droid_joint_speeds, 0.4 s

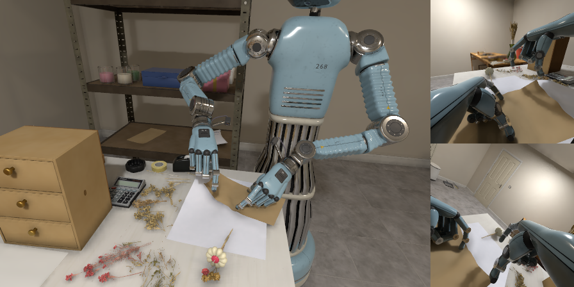R joints -8 61 -9 118 39 -34 20, 462 -299 102, 10 3 -99, 96 25 11, 46, tips 17 41 127, 25 138 128, 7 69 81, -9 63 72, -20 61 62. L joints 37 22 -75 93 -11 -34 107, 418 -186 15, -21 -61 -76, -95 32 -1, 48, tips 16 -39 127, 17 -138 127, 7 -69 81, -9 -62 72, -21 -61 62. Torso joints 411. Camera 1050 -206 493, -90 -12 -42, -15 99 3

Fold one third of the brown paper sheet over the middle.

[0.00, 0.00, 0.00, 0.00, 0.00, 0.00, 0.00, 0.56, -0.001, -0.013, -0.001, 0.002, -0.019, 0.001, 0.000, 0.000, 0.000, 0.000, 0.000, 0.000, 0.000, 0.000, 0.000, 0.00, -0.01, 0.00, -0.01, 0.00, 0.00, 0.00, 0.56, 0.000, 0.000, 0.000, 0.000, 0.000, 0.000, 0.000, 0.000, 0.000, 0.000, 0.000, 0.000, 0.000, 0.000, 0.000, 0.000]
